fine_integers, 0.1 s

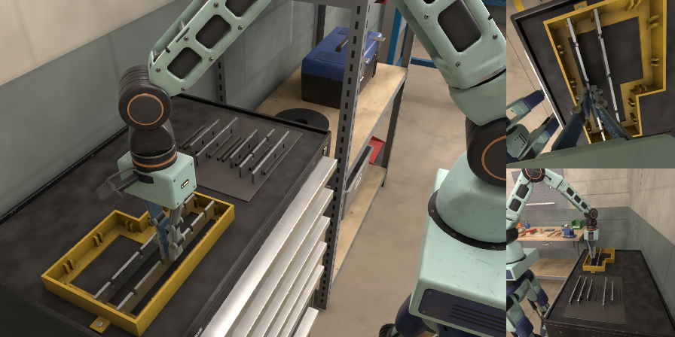R 484 186 35, 0 0 -100, 100 -8 0, 4. Base. Camera 143 624 604, 32 -73 -61, -92 -39 -1
48374,18592,3542,-23128,-21255,37,418,0,0,0

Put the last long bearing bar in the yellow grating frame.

48375,18595,3442,-23129,-21256,34,2018,-2,-3,0
